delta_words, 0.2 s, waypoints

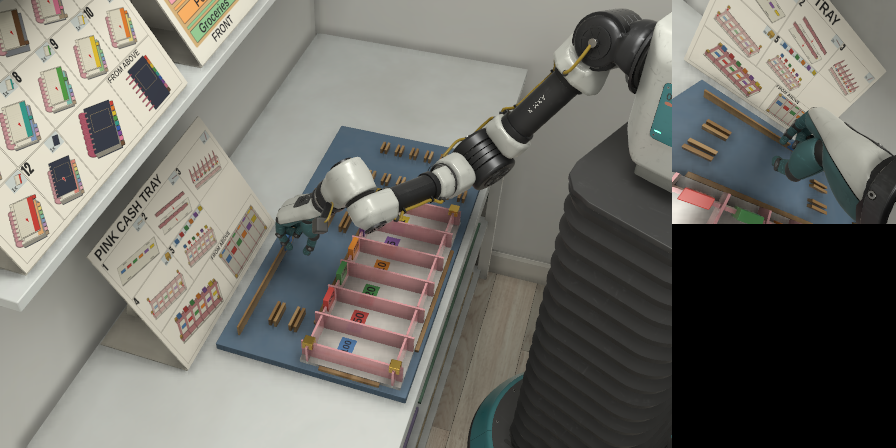R -100 1146 1107, -1 100 1, -93 -1 36, 11, tips 15 29 124, 15 65 125, 7 43 74, -10 40 66, -21 39 60. Base. Camera 1261, -2 70 71, 100 2 0

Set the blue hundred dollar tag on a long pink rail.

R left 27 down 18 away 81 tipaway 0 open 1t501500500i500499500m500500500r500500500l500500500 B500500500
